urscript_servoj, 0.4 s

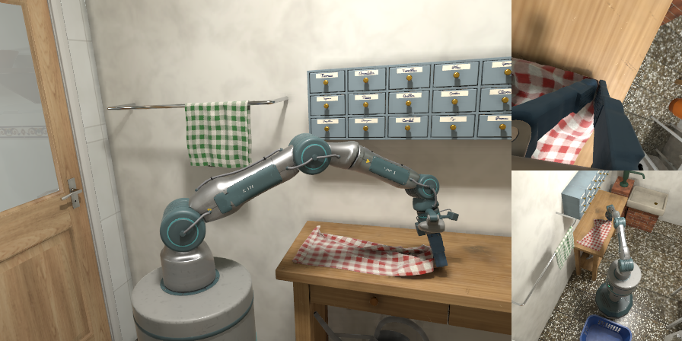R joints 105 60 57 -13 52 -151, -211 -737 903, -22 -14 -96, -79 61 9, 2. Torso joints 186. Camera -977 181 1509, 90 -37 -25, -40 -92 -7
servoj([1.8295, 1.0462, 0.9992, -0.2280, 0.9068, -2.6306])
rq_move(248)
set_torso([0.186])

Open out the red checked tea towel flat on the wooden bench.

servoj([1.8807, 1.1824, 0.7764, -0.1979, 0.9243, -2.7042])
rq_move(254)
